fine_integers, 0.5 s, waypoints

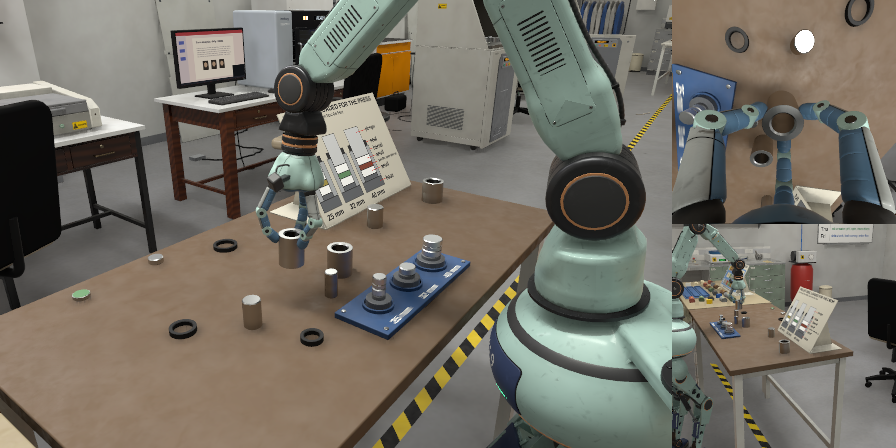R 416 -132 135, 10 9 -99, 69 -72 1, 39, tips 0 -30 145, 23 14 145, -22 13 145. Base. Camera 311 693 511, 3 -92 -39, -100 -3 0
41619,-13157,13545,-28681,-11512,-2017,3897,0,-2963,14537,2322,1384,14458,-2237,1285,14454,0,0,0

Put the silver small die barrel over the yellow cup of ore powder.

25486,-13465,14317,-28646,-11498,-1878,2410,0,-837,13642,-7,-185,13153,169,-115,13101,-3,6,0
